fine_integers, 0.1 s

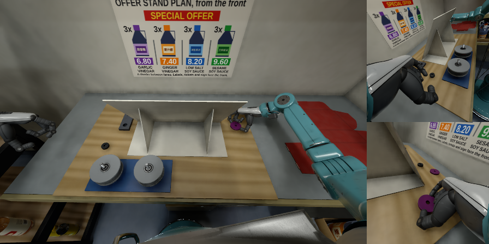R 494 -332 17, -23 41 -88, 87 49 0, 28, tips 17 18 107, 16 77 107, 7 44 66. L 430 390 164, -36 -30 -88, -64 77 0, 18, tips 17 -23 107, 17 -70 108, 6 -43 74. Base. Camera 130 -13 526, 65 -11 -75, -16 -99 0
49433,-33150,1656,-13582,-23329,-3377,2760,1656,1780,10702,1598,7726,10736,662,4354,6615,42982,38984,16360,9138,-25164,2250,1846,1699,-2336,10679,1701,-7021,10797,638,-4343,7400,0,0,0

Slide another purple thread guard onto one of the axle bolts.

49434,-33149,2957,-13582,-23326,-3394,1266,1661,2730,10460,1694,6672,10441,662,4354,6315,42973,38995,16363,9138,-25167,2251,1844,1648,-2249,10713,1663,-7095,10751,633,-4349,7387,0,22,-1
